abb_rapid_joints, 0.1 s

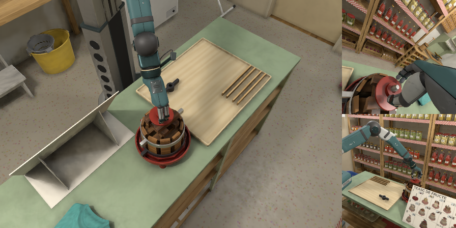R joints 53 53 83 8 0, 484 -529 245, -1 1 -100, 61 -79 -2, 47, tips 15 16 125, 21 78 125, 4 78 125. Torso joints 802. Base. Camera 720 -993 992, -22 52 -83, 92 39 0
MoveAbsJ [52.5,52.6,82.9,8.4,-0.1], vmax, fine, tool0;
g_MoveTo 47.4;
Set_thumb [15.3,15.9,124.7];
Set_index [21.2,78.4,125.4];
Set_middle [4.1,78.1,125.4];
Set_torso [802.2];
Set_base [0.0,0.0,0.0];

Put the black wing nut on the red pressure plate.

MoveAbsJ [52.7,49.2,83.3,11.6,-0.2], vmax, fine, tool0;
g_MoveTo 47.3;
Set_thumb [15.2,16.0,124.7];
Set_index [21.3,77.9,125.4];
Set_middle [4.1,78.4,125.5];
Set_base [0.1,0.0,0.0];
